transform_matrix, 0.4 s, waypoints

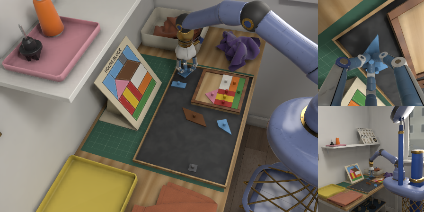R 655 -104 55, 0 0 -100, -65 76 0, 7, tips 0 -10 146, 10 6 146, -10 6 146. Base. Camera 134 822 1092, 38 -51 -77, -85 -52 -8
matrix: -0.758 -0.652 0.002 0.655 -0.652 0.758 -0.001 -0.104 -0.001 -0.002 -1.000 0.055; gripper: 0.007; thumb: 0.000 -0.010 0.146; index: 0.010 0.006 0.146; middle: -0.010 0.006 0.146
base: 0.000 0.000 0.000

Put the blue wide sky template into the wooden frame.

matrix: -0.815 -0.580 0.001 0.645 -0.580 0.815 0.001 -0.096 -0.001 0.001 -1.000 0.079; gripper: 0.000; thumb: 0.000 0.002 0.140; index: -0.005 -0.002 0.136; middle: 0.004 -0.003 0.137
